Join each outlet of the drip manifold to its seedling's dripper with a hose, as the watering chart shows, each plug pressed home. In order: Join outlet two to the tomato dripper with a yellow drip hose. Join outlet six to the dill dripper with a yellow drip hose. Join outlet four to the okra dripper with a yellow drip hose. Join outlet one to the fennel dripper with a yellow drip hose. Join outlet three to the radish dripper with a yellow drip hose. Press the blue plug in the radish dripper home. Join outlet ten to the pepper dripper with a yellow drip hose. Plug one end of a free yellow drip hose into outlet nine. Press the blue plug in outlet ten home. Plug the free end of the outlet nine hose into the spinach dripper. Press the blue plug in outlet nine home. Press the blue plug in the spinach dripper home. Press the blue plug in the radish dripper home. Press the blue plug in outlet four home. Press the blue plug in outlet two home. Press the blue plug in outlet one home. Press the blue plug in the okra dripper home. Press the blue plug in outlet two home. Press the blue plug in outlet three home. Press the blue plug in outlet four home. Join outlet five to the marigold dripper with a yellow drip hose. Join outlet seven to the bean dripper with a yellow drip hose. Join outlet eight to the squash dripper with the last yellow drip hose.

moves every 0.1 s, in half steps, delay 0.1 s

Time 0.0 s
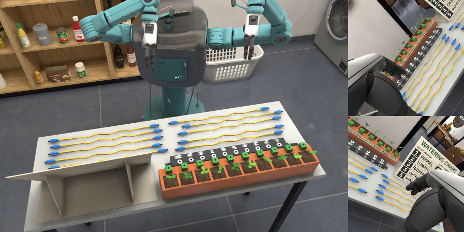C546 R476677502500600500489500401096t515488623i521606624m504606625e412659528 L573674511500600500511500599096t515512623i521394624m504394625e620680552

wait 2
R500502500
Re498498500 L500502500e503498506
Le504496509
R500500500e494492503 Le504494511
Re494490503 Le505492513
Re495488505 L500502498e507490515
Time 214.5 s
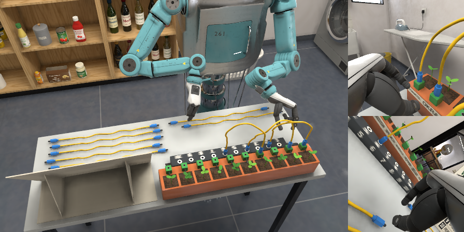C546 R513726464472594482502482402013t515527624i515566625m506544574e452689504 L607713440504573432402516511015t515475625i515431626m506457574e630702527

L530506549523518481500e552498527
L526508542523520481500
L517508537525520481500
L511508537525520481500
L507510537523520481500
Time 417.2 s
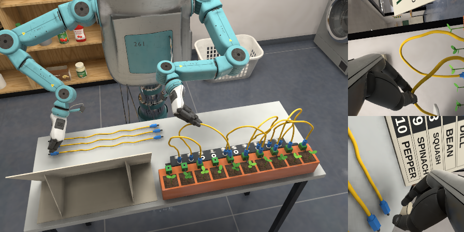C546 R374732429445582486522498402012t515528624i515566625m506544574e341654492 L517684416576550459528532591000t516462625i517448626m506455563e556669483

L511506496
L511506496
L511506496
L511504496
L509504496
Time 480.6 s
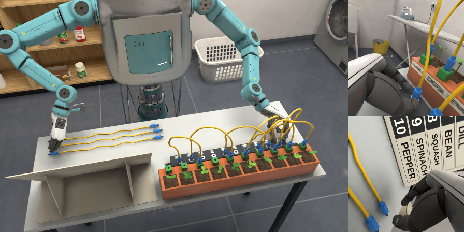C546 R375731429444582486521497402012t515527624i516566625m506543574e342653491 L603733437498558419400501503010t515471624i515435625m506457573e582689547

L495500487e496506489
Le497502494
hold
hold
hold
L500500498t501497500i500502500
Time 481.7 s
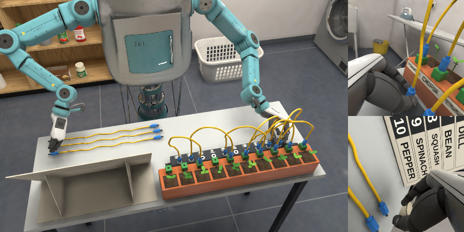C546 R375731429444582486521497402012t515527624i516566625m506543574e342653491 L603732435498558419400501503003t515465625i515436626m506457574e581690545

Lt500499499i500502499
Lt501486495i502517495m500500498
Lt503473487i505530487m500500497
Lt505464480i508537480m500500497
Li507535481m500500497
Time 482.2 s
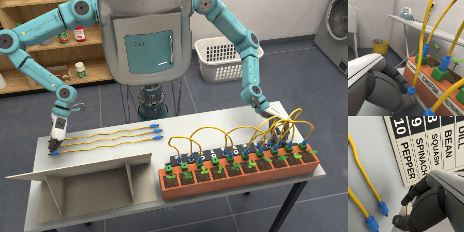C546 R375731429444582486521497402012t515527624i516566625m506543574e342653491 L603733435498558419400501503000t515462624i516439625m506457572e581690545

L500496500m500500497
L500494500m500500497
Lt505466481i507536481m500500497
hold
Lm500500497
hold
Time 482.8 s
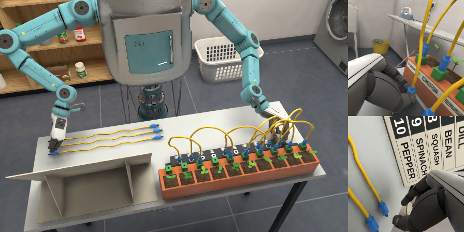C546 R375731429444582486521497402012t515527624i516566625m506543574e342653491 L603732435498558419400501503000t515461623i516438625m506456567e581690545

L500494502m500500497
hold
hold
L502498500t504473487i505528487m500499499
L502500500t501491497i501510497m500499500
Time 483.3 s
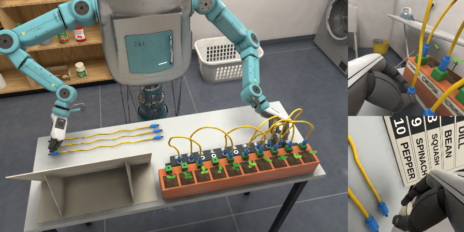C546 R375731429444582486521497402012t515527624i516566625m506543574e342653491 L603732435498558419400501503000t514461623i516438625m507456564e581690545

Lt500501500i500499500m500500501
L500500502t500501500i500499500
L500500512t500501500i500498500
L500502522498502498500t500501500i500498500
L502500530t500503500i500496500
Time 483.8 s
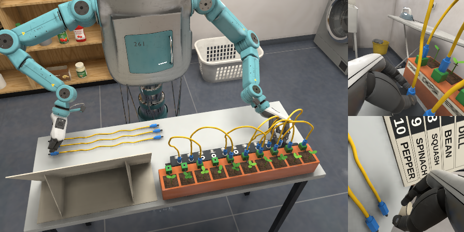C546 R375731429444582486521497402012t515527624i516566625m506543574e342653491 L603732436498558418400502503003t514464624i515436625m507456565e582689547

L508496533500504500500t501507500i500498500m500500502
L518490529500512500500i500501500m500500504
L527484525500520500500i500502500m500500506e525464536
L530476521500524500500e530454531
L531470514500528500500m500499504e538440519
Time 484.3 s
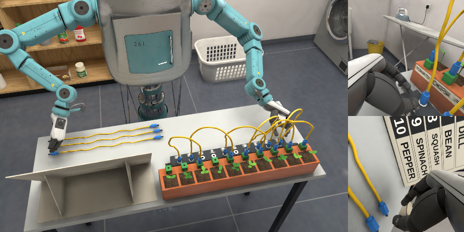C546 R375731429444582486521497402012t515527624i516566625m506543574e342653491 L608728444488557419401502516010t515471624i516435625m507456570e588681556

L535464502506530499500m500500502
L537460489509532496500m500500502
L532458478511530496500m500500502
L529462470513528495500
L517468460509522496500
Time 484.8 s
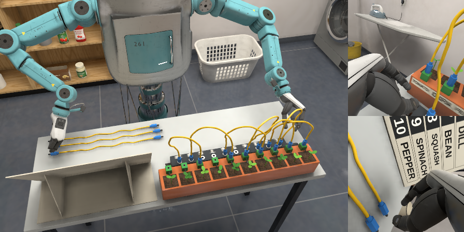C546 R375731429444582486521497402012t515527624i516566625m506543574e342653491 L616719441468564430410502543010t515471624i516435625m507456573e599661550

L496476448506518497500
L477488443504512497500
L471494444502506498500
L470500451502502500500
L474500458t500501501
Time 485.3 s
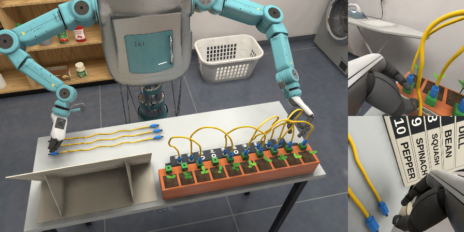C546 R375731429444582486521498402012t515527624i516566625m506543574e342653491 L612716429463567435414503552010t515471624i516435625m507456574e599660538

L477500466
L480500471
L483500477t502500500
L487502484
L492500489
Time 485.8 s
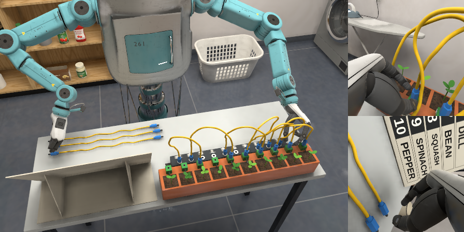C546 R375731429444582486521497402012t515527624i516566625m506543574e342653491 L606716421463567436415502552011t514472625i516435625m507456574e597663533

Lt503500500
L500500498
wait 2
L498502498t501495500i500505500
L495502497
L495502497i500505500
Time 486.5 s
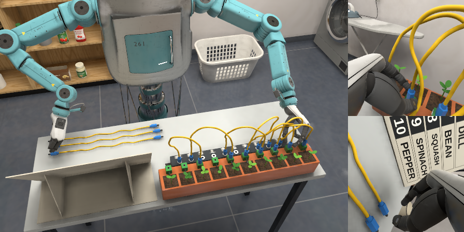C546 R375731429444582486521497402012t515527624i516566625m506543574e342653491 L606716420463567435415503552006t514468624i515437626m507456574e597664532

Lt501496500i500500499
Lt501496500
Lt501496500
Lt501493498i501508498
Lt503480492i504523492m500501498
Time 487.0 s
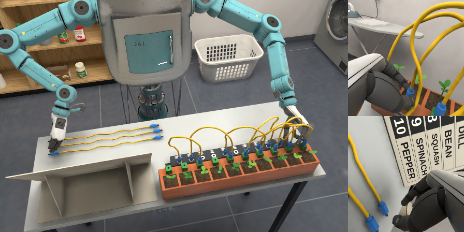C546 R375731429444582486521497402012t515527624i516566625m506543574e342653491 L605716420463567436415502552003t514464624i515436625m507456574e597664532

Lt505468483i507535483m500500497
Lt506465481i507537480m500500497
Lm500500497
Lm500500497
L500496500m500500497
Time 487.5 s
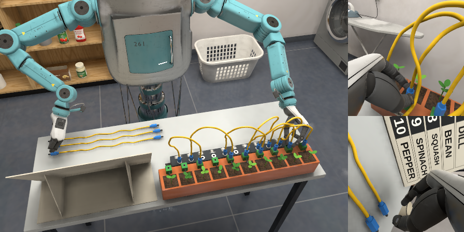C546 R375731429444582486521497402012t515527624i516566625m506543574e342653491 L605717420463567436414502552000t514462623i516439625m507456569e597664532

Li507537480m500500497
L500494500
Lt506465481m500500497
hold
Lm500500497
hold
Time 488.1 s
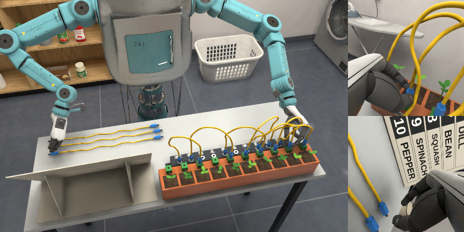C546 R375731429444582486521497402012t515527624i516566625m506543574e342653491 L605716420463567436415502552000t513462623i516439625m507456564e597664532

hold
L500502500m500499499
L500510502
L501516504
L501520504
L500520502502500500500
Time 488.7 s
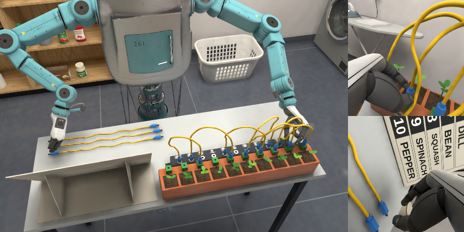C546 R374731429444582486521497402012t515527624i516566625m506543574e342653491 L605717420463566435415503552000t514462623i516439625m507455563e596665532

hold
hold
L500510502t505468483i507534482m500500501
L500504502t502484493i503520492m499499503
L500502502t501502500i500503499m500503507
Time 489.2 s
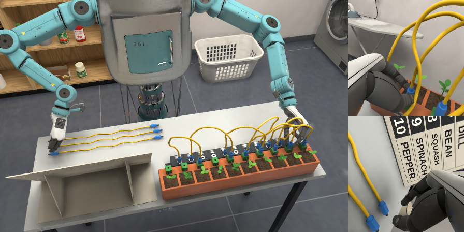C546 R375731429444582486521497402012t515527624i516566625m506543574e342653491 L605717420462566435415503552000t515462624i516439625m507455563e597664532

Lt501509501i500496500m500503508
L504500509t501510501i500496500m500501508
L507498517t500509501i499496500
L515496524t500507500i500498500m500500502
L520496529i499500500m500500501
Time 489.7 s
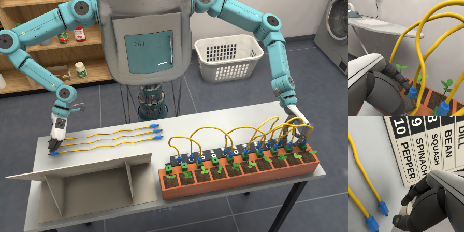C546 R375731429444582486521497402012t515527624i516566625m506543574e342653491 L607716422463567435415502552012t516472624i515434625m507457573e598663535

L523498534t499503500i500501500
L526500540t499501500
L527500548500498500500t499500500
L526502554500494502500t500498500
L519508559498490502500t500497500
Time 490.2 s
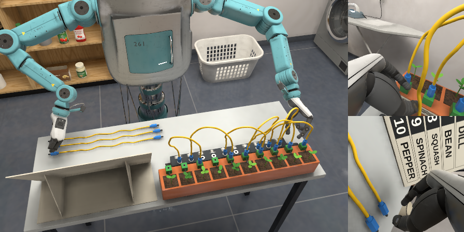C546 R375731429444582486521497402012t515527624i516566625m506543574e342653491 L614716433463567435414502551015t515475624i515434625m507457574e600658544

L512512563496486503500t500497500
L495520558493482503500
L474526548489480504500e481538552
L465530539489476504500e471558550
L462530527489474504500e457580543
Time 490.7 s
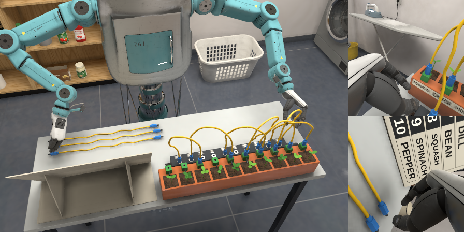C546 R375731429444582486521497402012t515527624i516566625m506543574e342653491 L613720447472561426407502537011t515472624i515434625m507457574e596665558

L461530518493472503500e447590532
L456526506496474501500e448580514
L453522499498476500500e455566498
L454518494498480500500
L458516494500482500500
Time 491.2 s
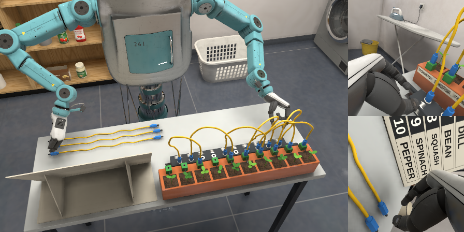C546 R375731429444582486521497402012t515527624i516566625m506543574e342653491 L601727450491557418401502512011t515472624i515434625m507457574e584684562

L466512494500486500500
L473510495500490500500
L479506496500492500500
L487504496
L493502497500498500500
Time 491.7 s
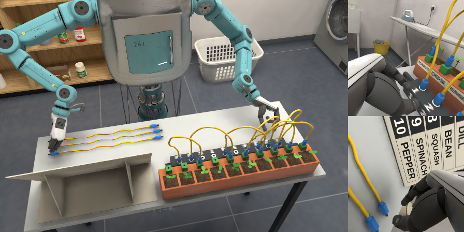C546 R375731429444582486521497402012t515527624i516566625m506543574e342653491 L595730449499557418400502503011t515472624i515434625m507457574e577692560

hold
hold
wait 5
L497502494
L495504485502498500500
L492506479502496500500
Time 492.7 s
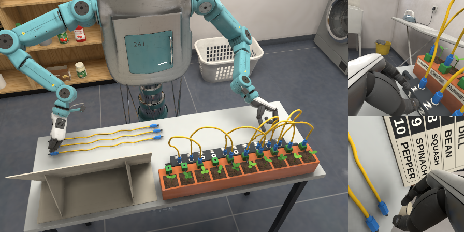C546 R375731429444582486521497402012t515527624i516566625m506543574e342653491 L594730447500557418400502502011t515472624i515434625m507457574e576694558

L491506473500494500500
L492506469500494500500e487516466
L491506465500496500500
L495504464500496500500
L496504468500496500500
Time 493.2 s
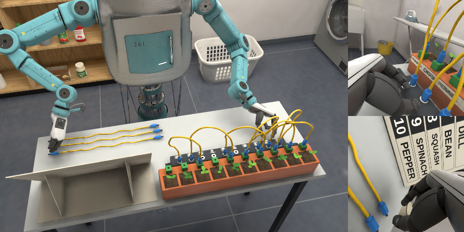C546 R375731429444582486521497402012t515527624i516566625m506543574e342653491 L592732439504558418400502497011t515472624i515434625m507457574e572698549

L499504472
L500504478500498500500
L501502484
L502500487
hold
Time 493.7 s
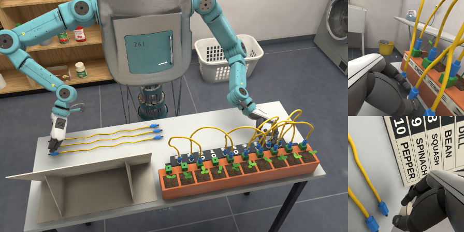C546 R375731429444582486521497402012t515527624i516566625m506543574e342653491 L592732433505557418400502495011t515472624i515434625m507457574e569700543

hold
hold
L498502500t500496500i500505500
L496502501
Lt500496500i501505500
Lt500496500i500501500
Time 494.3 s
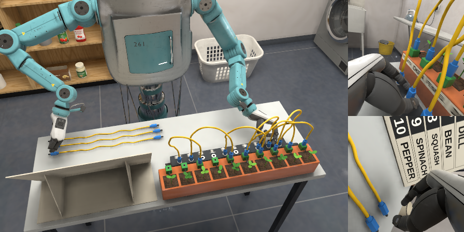C546 R375731429444582486521497402012t515527624i516566625m506543574e342653491 L591732433505558418400502495006t515468624i515438626m507457574e569700543

Lt500496500
Lt500496500
Lt500496500
Lt500495498i501508498
Lt502481492i504522491m500500498
Lt504469484i507534483m500500497
Lt505465481i508537479m500500497
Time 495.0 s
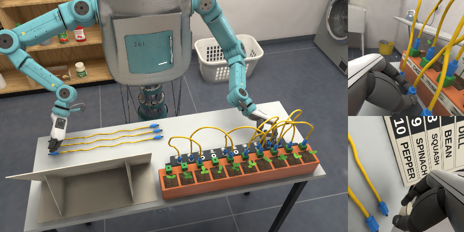C546 R375731429444582486521497402012t515527624i516566625m506543574e342653491 L591733433505558418400502495000t515463624i516439625m507457573e569700543

L500506500i508536480m500500497
L500512500m500500497
L498518502m500500497
L499522504m500500497
L498520502
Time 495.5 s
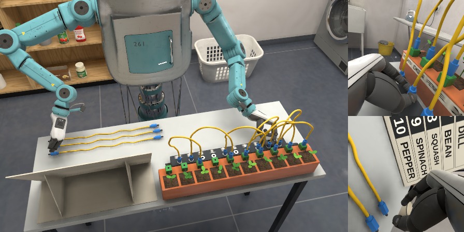C546 R374731429445582486521497402012t515527624i516566625m506543574e342653491 L591733433505556418400503495000t517462623i516439625m507457568e568701543

Lt503467482m500500497
hold
Lt502467482m500500497
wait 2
L498510502t501482493i504520492e506496499
L498502502t501500500i500501500m500500501
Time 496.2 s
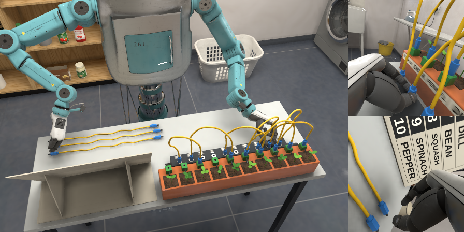C546 R374731429445582486521497402012t515527624i516566625m506543574e342653491 L591733433505556418400503495000t517462623i516439625m507456564e569700543

L498500502t500501500i499499500
L498500502t500501500i499499500
L501498508t500502499i500499499
L503494516i500499499
L500492522500498500500t499504500i499497500m500500501
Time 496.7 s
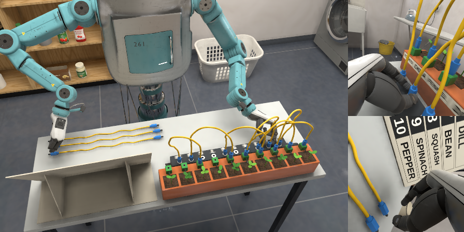C546 R375731429444582486521497402012t515527624i516566625m506543574e342653491 L591733435505558418400502495003t518465623i516437625m507456565e570700545

L493492526t498506501i499498500m500500505
L477496521
L463500509m499500503
L457500496t499502501m499500502e484512493
L459500485m499500502e483512483
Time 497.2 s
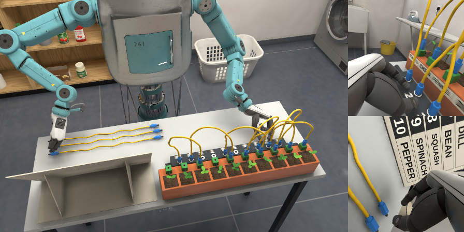C546 R375731429444582486521497402012t515527624i516566625m506543574e342653491 L586732439506558418400502494010t516470624i515434625m507457569e567701548

L469502477m500500502e481512477
L481504473m500500502
L491504473m500500502
L498502476m500500502
L501500482m500500502
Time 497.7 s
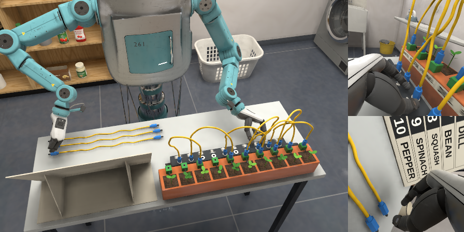C546 R375731429444582486521497402012t515527624i516566625m506543574e342653491 L580732433506558418400502494011t515472625i515434625m506457572e563704541

L502500487
Lm500499502
L500500498
hold
hold
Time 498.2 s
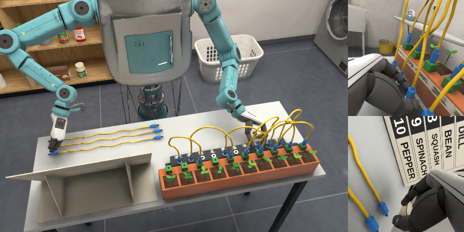C546 R375731429444582486521497402012t515527624i516566625m506543574e342653491 L580732431506558418400502494011t515471625i515434625m506456574e563704540

L500500498t500496500i500501501
L500498498t500494500i500503501
Li501504500
Lt500495500i501507500
Lt500495500i500502500
Lt500495500
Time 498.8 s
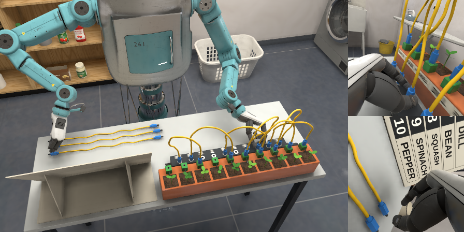C546 R375731429444582486521497402012t515527624i516566625m506543574e342653491 L580732431506558418400502494003t515464625i515436626m506456575e563704540

Lt500493498i501510497
Lt502480491i504526490m500500497
Lt504468483i507538481
Lt505464480i509540478m500500497
Lt505464480i508539478m500500497
L500506500m500500497
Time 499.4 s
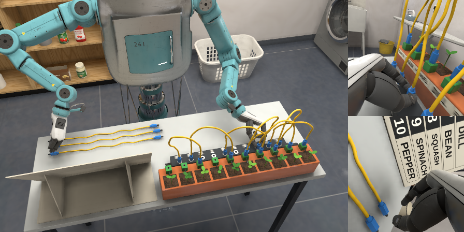C546 R375731429444582486521497402012t515527624i516566625m506543574e342653491 L580732430506558418400502494000t515462624i516439626m506456570e563704540

L500512500m500500497
L498518502m500500497
L498522502
L498522502t503465481m500500497
hold
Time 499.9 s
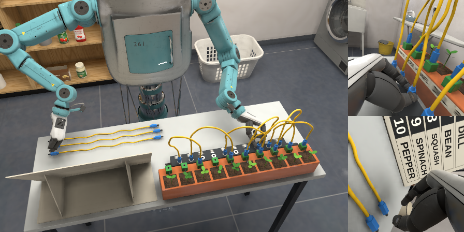C546 R374731429445582486521497402012t515527624i516566625m506543574e342653491 L580733431506556418400503494000t517462624i516439626m507456567e562704540

Lm500500497
hold
hold
L498510500t501481493i503521492
L498502500t500501500i500501500m500500501
L500502500i500499500
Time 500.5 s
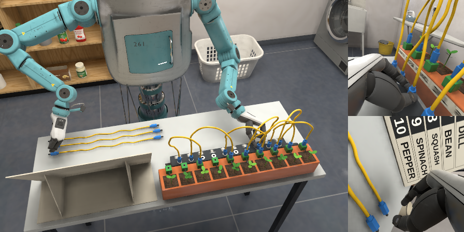C546 R375731429444582486521497402012t515527624i516566625m506543574e342653491 L580733431506557418400502494001t517463624i517438626m507456564e562704540

L500502502t500501500i499499500
L501500508t500501499i499499499e510494508
L503496516t500502499i500499499
L501494524t499508500i499496499m500501503
L495494527498502500500t498507501i499498500m500502504
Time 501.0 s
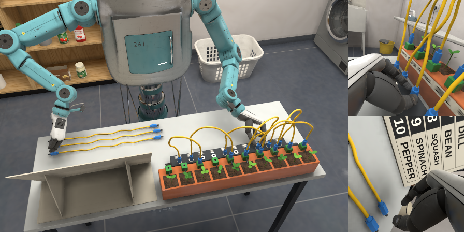C546 R375731429444582486521497402012t515527624i516566625m506543574e342653491 L580732434506558418400502495006t517466623i516435625m507456566e564703543

L480496522m500500507
L466498513500500500500
L457500498i500501500
L458500483m500500502e478510480
L469502475m500500502e483508473
